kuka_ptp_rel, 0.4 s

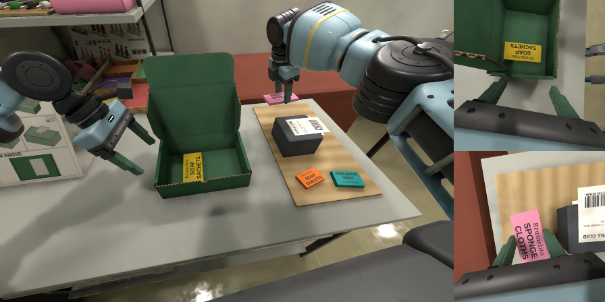R joints 132 18 -105 33 91 -94 100, 707 -333 113, 1 -25 -97, -100 -6 1, 54. L joints 124 42 -84 99 110 -79 -45, 517 123 117, -9 -41 -91, -98 20 0, 86. Torso joints 325. Base. Head -13 48. Camera 216 -17 423, 65 -15 -75, -22 -98 0

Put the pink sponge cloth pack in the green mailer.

R: PTP_REL {A1 2.79, A2 5.22, A3 -2.71, A4 12.00, A5 2.09, A6 1.58, A7 2.15}
R: GRIP(46.6)
L: PTP_REL {A1 0.34, A2 0.05, A3 -0.21, A4 0.21, A5 0.15, A6 0.11, A7 0.14}
